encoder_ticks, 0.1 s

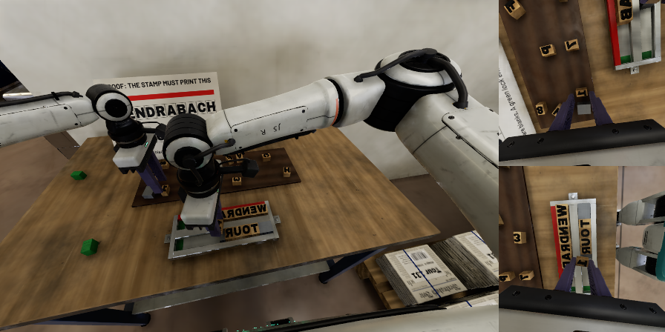R joints 100 5 -98 103 -82 81 15, 343 48 66, 0 -1 -100, -99 15 -1, 29. L joints 97 42 -101 91 95 -84 -42, 504 227 56, 0 0 -100, -100 0 0, 37. Torso joints 355. Base. Camera 150 -10 465, 69 -9 -72, -12 -99 0
3186,2103,930,3218,1115,2969,2219,29,3153,2531,897,3086,3132,1095,1570,37,355,0,0,2048

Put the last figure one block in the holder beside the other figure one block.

3177,2076,934,3219,1105,2970,2129,23,3154,2530,897,3087,3132,1095,1572,37,355,0,0,2048
